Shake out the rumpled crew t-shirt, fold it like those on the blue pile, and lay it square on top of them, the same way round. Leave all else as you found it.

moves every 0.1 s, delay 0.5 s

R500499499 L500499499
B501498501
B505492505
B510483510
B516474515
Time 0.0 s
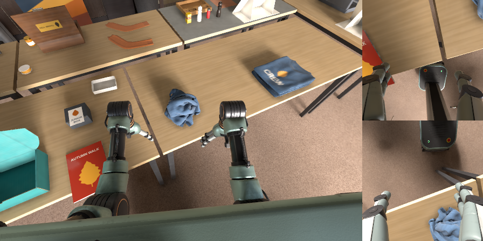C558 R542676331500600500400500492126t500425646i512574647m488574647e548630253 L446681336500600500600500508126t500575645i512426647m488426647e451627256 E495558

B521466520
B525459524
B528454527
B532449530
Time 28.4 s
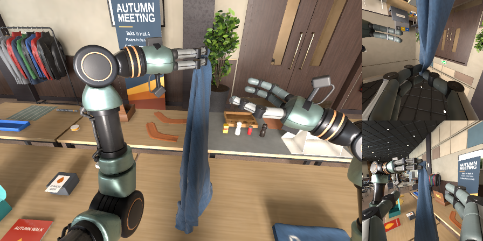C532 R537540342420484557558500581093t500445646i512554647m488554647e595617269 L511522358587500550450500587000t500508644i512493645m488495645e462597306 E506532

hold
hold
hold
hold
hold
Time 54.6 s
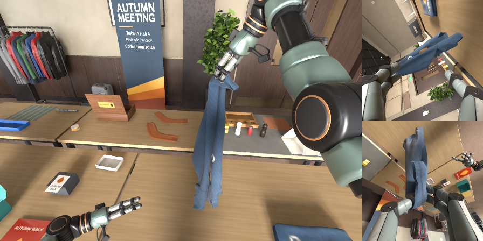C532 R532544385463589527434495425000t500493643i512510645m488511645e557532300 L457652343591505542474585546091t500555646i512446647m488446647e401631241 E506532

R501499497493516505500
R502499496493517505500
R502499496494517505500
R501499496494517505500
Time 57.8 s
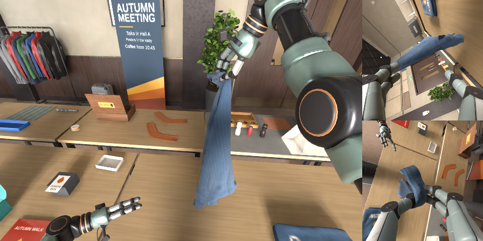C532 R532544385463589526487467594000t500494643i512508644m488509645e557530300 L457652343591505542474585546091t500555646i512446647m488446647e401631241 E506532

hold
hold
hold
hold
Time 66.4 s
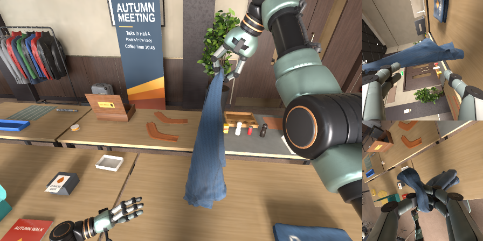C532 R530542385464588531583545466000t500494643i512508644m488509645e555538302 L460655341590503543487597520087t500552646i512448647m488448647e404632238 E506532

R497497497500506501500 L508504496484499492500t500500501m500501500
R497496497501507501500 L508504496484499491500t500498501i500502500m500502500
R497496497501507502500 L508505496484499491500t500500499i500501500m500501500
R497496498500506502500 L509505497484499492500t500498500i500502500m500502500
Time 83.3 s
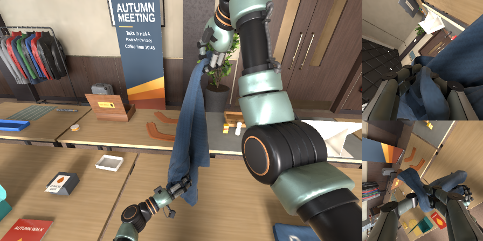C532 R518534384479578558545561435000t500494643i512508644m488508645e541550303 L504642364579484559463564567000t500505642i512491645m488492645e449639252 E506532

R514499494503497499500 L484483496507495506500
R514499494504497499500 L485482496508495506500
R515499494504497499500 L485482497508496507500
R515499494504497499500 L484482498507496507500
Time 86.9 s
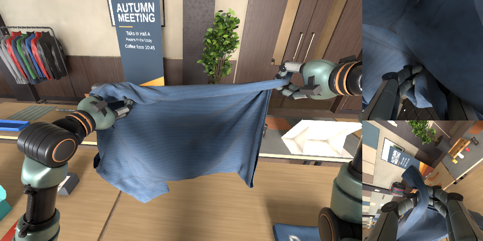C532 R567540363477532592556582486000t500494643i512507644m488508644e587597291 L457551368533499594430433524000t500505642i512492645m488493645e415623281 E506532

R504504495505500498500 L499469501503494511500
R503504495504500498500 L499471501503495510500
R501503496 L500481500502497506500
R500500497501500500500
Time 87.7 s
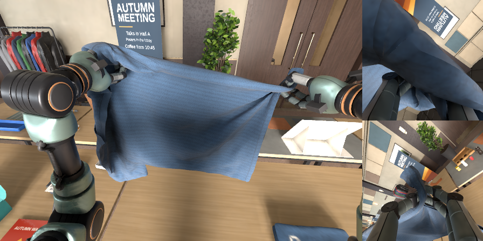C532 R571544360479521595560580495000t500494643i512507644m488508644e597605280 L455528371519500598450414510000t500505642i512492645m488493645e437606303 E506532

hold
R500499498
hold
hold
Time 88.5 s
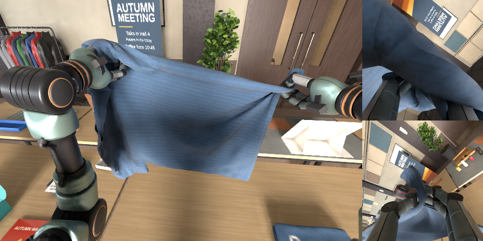C532 R571544359479521595560580496000t500494643i512507644m488508644e598606279 L455527371518500598451413509000t500505642i512492645m488493645e439605304 E506532

hold
hold
hold
hold
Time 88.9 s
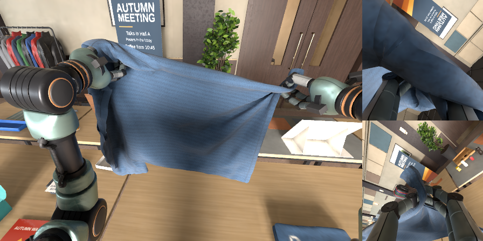C532 R571544359479521595560580496000t500494643i512507644m488508644e598606279 L455527371518500598451413509000t500505642i512492645m488493645e439605304 E506532

hold
hold
hold
hold
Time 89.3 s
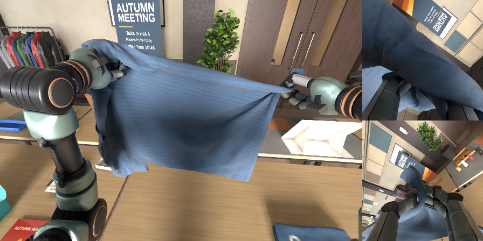C532 R571544359479521595560580496000t500494643i512507644m488508644e598606279 L455527371518500598451413509000t500505642i512492645m488493645e439605304 E506532

hold
hold
hold
hold
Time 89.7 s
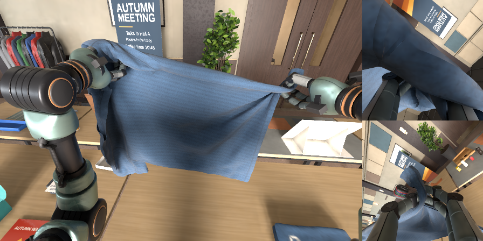C532 R571544359479521595560580496000t500494643i512507644m488508644e598606279 L455527371518500598451413509000t500505642i512492645m488493645e439605304 E506532

hold
hold
R500504502497500499500 L499504502495499499500
R500509506494500499500 L499510506491499499500
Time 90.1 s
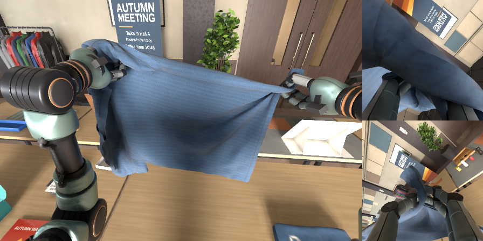C532 R571544359479521595560580496000t500494643i512507644m488508644e598606279 L455527371518500598451413509000t500505642i512492645m488493645e439605304 E506532

R500511509493500499500 L499513508489499499500
R500511509493500498500 L498514509488499499500
R501511508493500498500 L498513508488499499500
R501511507494500498500 L499512507489499499500
R501511506494500498500 L499512507489499499500
R501511507493500499500 L499513507489499499500
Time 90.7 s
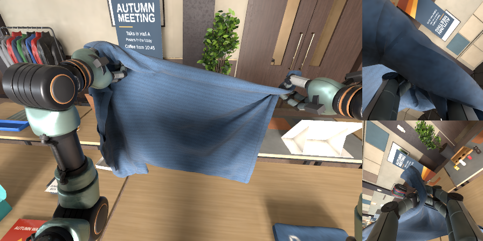C532 R571546361479525595560579493000t500494643i512507644m488508644e596606281 L455529372518506598450415514000t500505642i512492645m488493645e440604305 E506532

R501511508493500499500 L499513508489499499500
R500511508493500498500 L499513508489499499500
R500511508493500498500 L499513509489500499500
R500510508493501498500 L499512508489500499500
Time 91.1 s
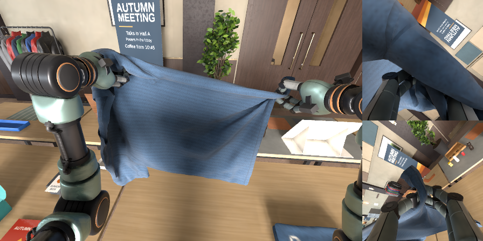C532 R572551364479534592562577486000t500494643i512507644m488508644e592605283 L455535376517520596449418526000t500505642i512492645m488493645e441600307 E506532

R500511507493501498500 L499513508488499499500
R501511507493500498500 L499512508489499499500
R501510508494500499500 L499512508489499499500
R501511508494500499500 L499513508489499499500
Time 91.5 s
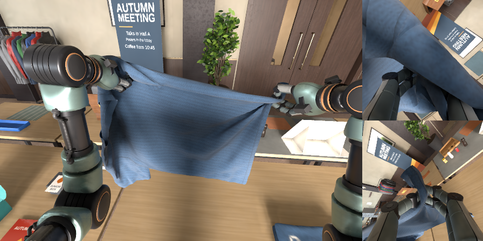C532 R572557369480545587564573477000t500494643i512507644m488508644e588604286 L455542380516538591447425540000t500505642i512492645m488493645e442597309 E506532

R501511508493500498500 L499513508489499499500
R501511508493500498500 L499513508489499499500
R500510508493500498500 L499512508489499499500
R500510507494500499500 L499512507490500499500
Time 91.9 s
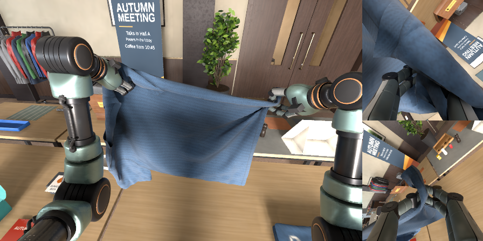C532 R572563373482554582566569469000t500494643i512508644m488508644e584602289 L455549385516552584445434551000t500505642i512492645m488493645e442593311 E506532

R500505503 L500507503494500499500
R500502499499501500500
L500498498
hold
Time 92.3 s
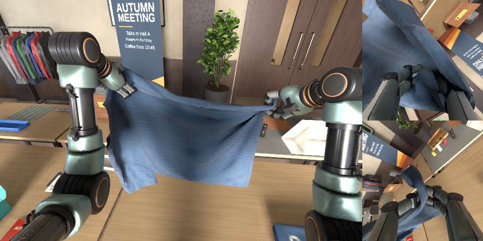C532 R573568377483562576567564463000t500494643i512508644m488508644e580600292 L454555389516565575444444561000t500505642i512492645m488493645e442589312 E506532

R500498498
hold
R499499500
R499499500 L499499498
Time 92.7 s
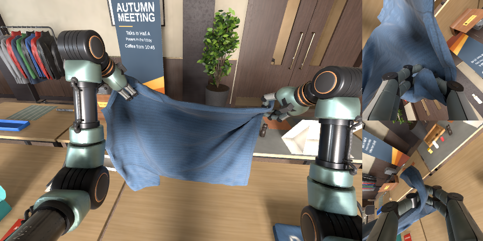C532 R573572379484567573568561459000t500494643i512508644m488508644e579599292 L455559391516572568443451566000t500505642i512492645m488493645e442587313 E506532

R499498499
hold
hold
hold
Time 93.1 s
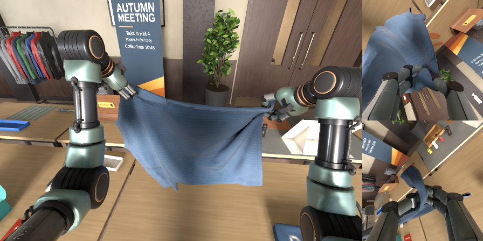C532 R573571379484567573568561459000t500494643i512508644m488508644e578599293 L454559391516572568443451566000t500505642i512492645m488493645e441587313 E506532

hold
hold
hold
hold
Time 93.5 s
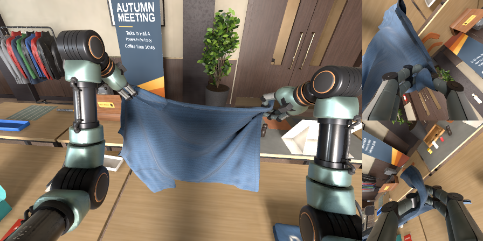C532 R573571379484567573568561459000t500494643i512508644m488508644e578599293 L454559391516572568443451566000t500505642i512492645m488493645e441587313 E506532

hold
hold
hold
hold
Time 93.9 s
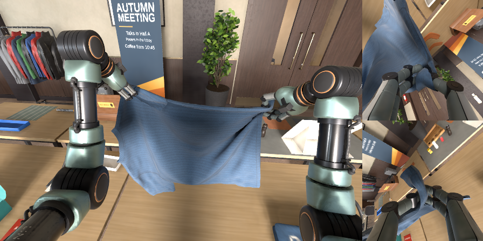C532 R573571379484567573568561459000t500494643i512508644m488508644e578599293 L454559391516572568443451566000t500505642i512492645m488493645e441587313 E506532

hold
hold
hold
hold
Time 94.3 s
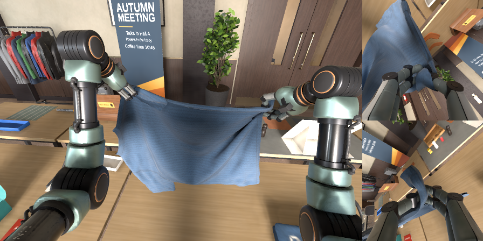C532 R573571379484567573568561459000t500494643i512508644m488508644e578599293 L454559391516572568443451566000t500505642i512492645m488493645e441587313 E506532

hold
hold
hold
hold
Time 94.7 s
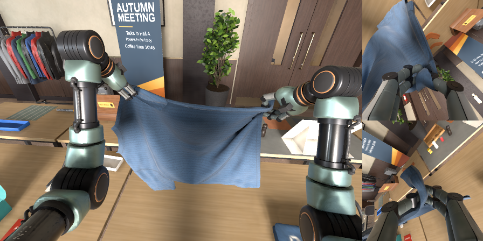C532 R573571379484567573568561459000t500494643i512508644m488508644e578599293 L454559391516572568443451566000t500505642i512492645m488493645e441587313 E506532

hold
hold
hold
hold
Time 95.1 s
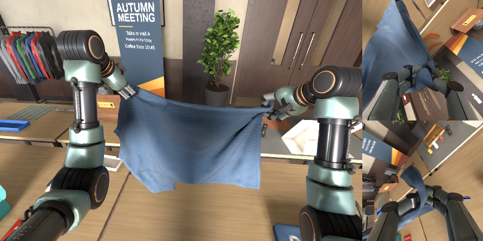C532 R573571379484567573568561459000t500494643i512508644m488508644e578599293 L454559391516572568443451566000t500505642i512492645m488493645e441587313 E506532

hold
hold
hold
hold
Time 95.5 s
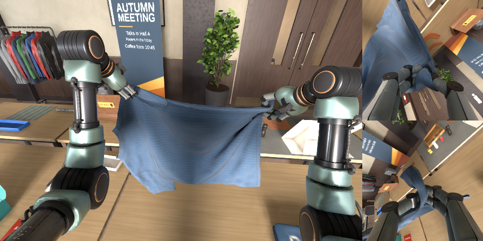C532 R573571379484567573568561459000t500494643i512508644m488508644e578599293 L454559391516572568443451566000t500505642i512492645m488493645e441587313 E506532

R500494499 L499493500
R501467505 L499467505
R502438511 L499438511
R502424513 L498424513
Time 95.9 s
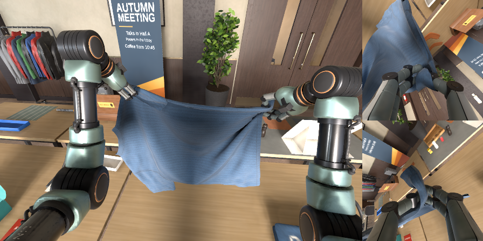C532 R573571379484567573568561459000t500494643i512508644m488508644e578599293 L454559391516572568443451566000t500505642i512492645m488493645e441587313 E506532

R501435510 L498435510500500500500
R500461504 L499462504
R500500496 L499500496
R500539490 L498538490
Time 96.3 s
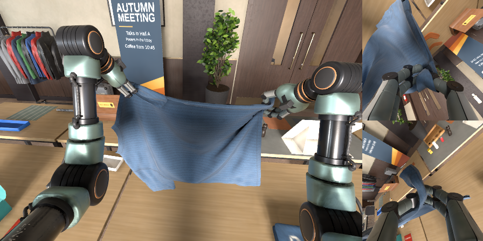C532 R573566381484567573567561459000t500494643i512508644m488508644e578594295 L454554392516572568443451566000t500505642i512492645m488493645e442581315 E506532

R501565486500500500500 L497564486
R500571484 L496572485
R500549487 L496551487
R499517492 L498518492
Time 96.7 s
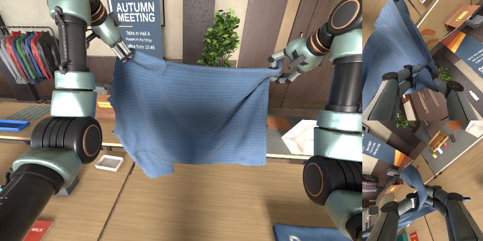C532 R574541385484567573568561459000t500494643i512508644m488508644e576570303 L454529397516572567443451566000t500505642i512492645m488493645e443555317 E506532

R500475501 L500475501
R500445510 L503445509
R500428515 L504428514
R500435513 L504435513
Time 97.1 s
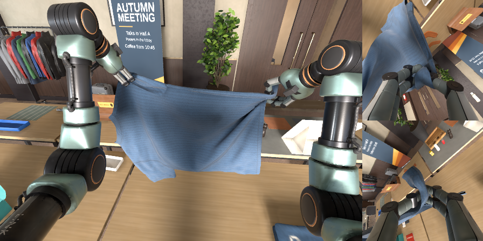C532 R574564380484567573568561459000t500494643i512508644m488508644e578592296 L453551392516572568443451566000t500505642i512492645m488493645e440579315 E506532

R500464505 L501464505
R499499497 L500500497
R500538489 L498538490
R500564485 L496563485
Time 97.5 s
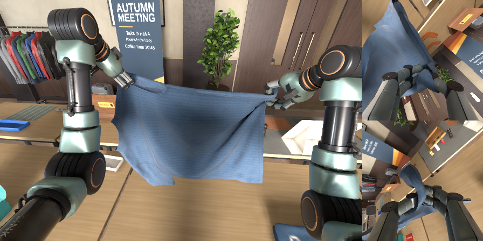C532 R574558382484567573568561459000t500494643i512508644m488508644e578587299 L453546394516572568443451566000t500505642i512492645m488493645e441574317 E506532

R500573483 L495572484
R500547488 L496548488
R499519492 L498520492
hold
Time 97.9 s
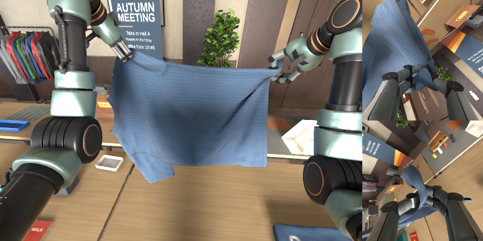C532 R574543385484567572568561459000t500494643i512508644m488508644e576572303 L454530397516572568443451566000t500505642i512492645m488493645e443557317 E506532

hold
hold
hold
hold
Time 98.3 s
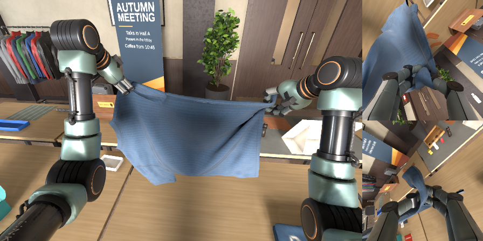C532 R574567380484567573568561459000t500494643i512508644m488508644e579596294 L452554392516572568443451566000t500505642i512492645m488493645e440584314 E506532

hold
hold
L500498497
hold
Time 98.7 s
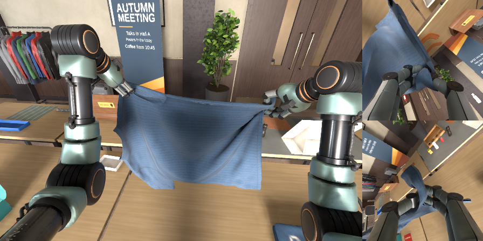C532 R574569379484567573568561459000t500494643i512508644m488508644e579597294 L452556391516572568443451566000t500505642i512492645m488493645e440584314 E506532

hold
L500499498
R500499498
hold
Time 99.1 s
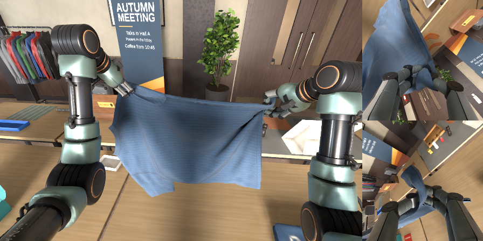C532 R573569379484567573568561459000t500494643i512508644m488508644e579597294 L452556391516572568443451566000t500505642i512492645m488493645e440584314 E506532

hold
hold
hold
B498500500
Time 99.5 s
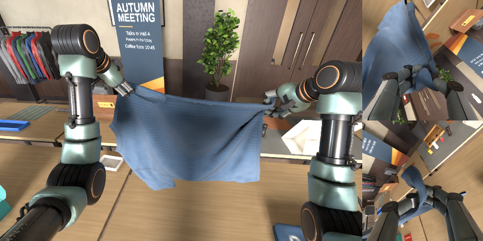C532 R573569379484567573568561459000t500494643i512508644m488508644e579597294 L452556391516572568443451566000t500505642i512492645m488493645e440584314 E506532

B491500500
B479501500
B465501501
B454501501
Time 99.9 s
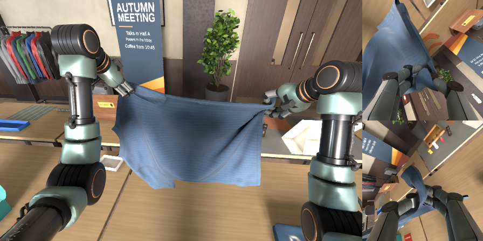C532 R573569379484567573568561459000t500494643i512508644m488508644e579597294 L452556391516572568443451566000t500505642i512492645m488493645e440584314 E506532

B445502501
R500496493 B439502501
B435502501
B434502501
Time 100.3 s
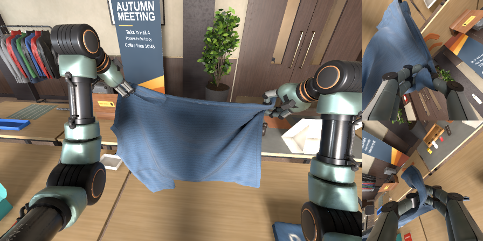C533 R573570378484567572568561458000t500494643i512508644m488508644e578597291 L452557390516572567443451566000t500505642i512492645m488493645e439584311 E506532

B438502501
B443502501
B450501501
B458501500
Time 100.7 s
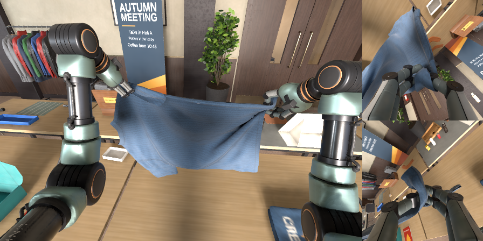C532 R573569378484567573568561459000t500494643i512508644m488508644e578597290 L452556390516572568443451566000t500505642i512492645m488493645e439584310 E506532

B470501500
B483501500
hold
hold
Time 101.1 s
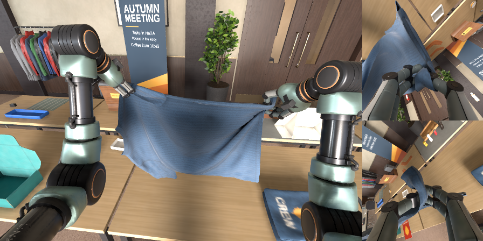C532 R574568379484567573568561459000t500494643i512508644m488508644e579597295 L452556391516572568443451566000t500505642i512492645m488493645e440584315 E506532

hold
hold
hold
L499495491
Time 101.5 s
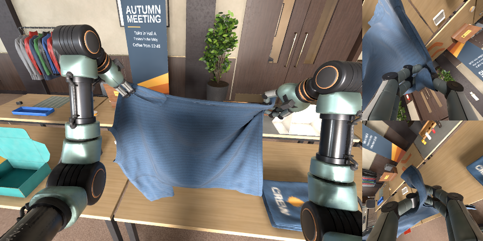C532 R574568380484567573568561459000t500494643i512508644m488508644e579597297 L452556392516571568443450566000t500505642i512492645m488493645e440584317 E506532

hold
hold
hold
hold
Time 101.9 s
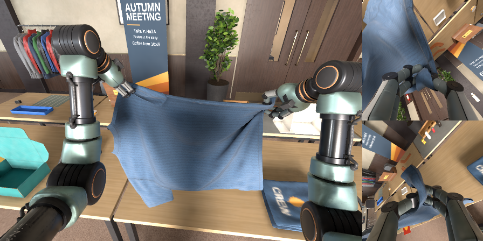C533 R574570379484567572568561459000t500494643i512508644m488508644e579596292 L452557391516572567443451566000t500505642i512492645m488493645e440584312 E506532

hold
hold
hold
hold
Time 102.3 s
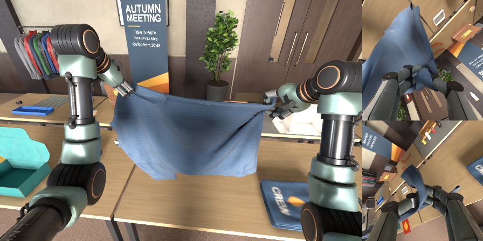C532 R574569379484567573568561459000t500494643i512508644m488508644e579597295 L452556391516572568443451566000t500505642i512492645m488493645e440584315 E506532

hold
hold
hold
hold
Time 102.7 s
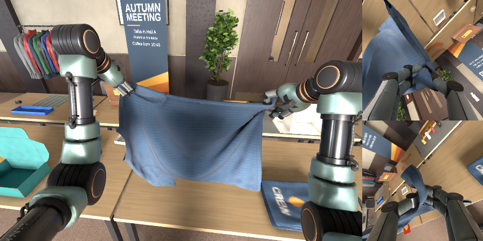C532 R574569379484567573568561459000t500494643i512508644m488508644e579597293 L452556391516572568443451566000t500505642i512492645m488493645e440584313 E506532

hold
hold
hold
hold
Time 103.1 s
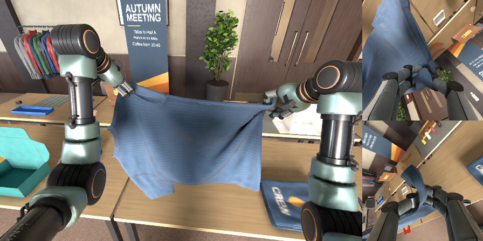C532 R574569379484567573568561459000t500494643i512508644m488508644e579597294 L452556391516572568443451566000t500505642i512492645m488493645e440584314 E506532

hold
hold
hold
hold
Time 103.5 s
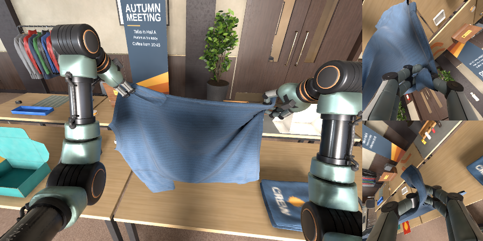C532 R574569379484567573568561459000t500494643i512508644m488508644e579597294 L452556391516572568443451566000t500505642i512492645m488493645e440584314 E506532

hold
hold
hold
hold
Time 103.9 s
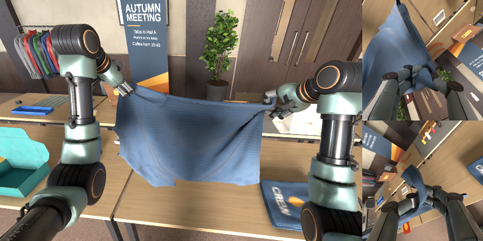C532 R574569379484567573568561459000t500494643i512508644m488508644e579597294 L452556391516572568443451566000t500505642i512492645m488493645e440584314 E506532

hold
hold
hold
hold
